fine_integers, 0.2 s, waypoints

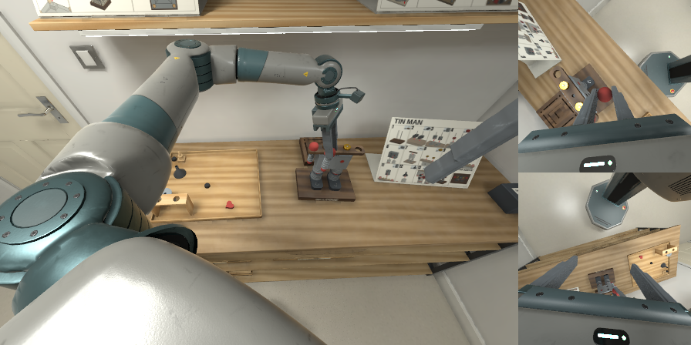R 410 -107 1361, -4 19 -98, -26 95 19, 128. L 659 139 1090, 2 -34 -94, -100 -8 1, 34. Base. Head 36 51. Camera 118 46 1582, 50 37 -78, 59 -81 0
40980,-10707,136082,4144,-30891,-3066,12800,65874,13941,108989,21170,-19551,3569,3384,0,0,0,6338,8884

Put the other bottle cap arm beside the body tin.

40975,-10717,136011,4142,-30887,-3065,12800,71708,10031,111862,24705,-15670,4338,2412,2,1,3,6330,8883
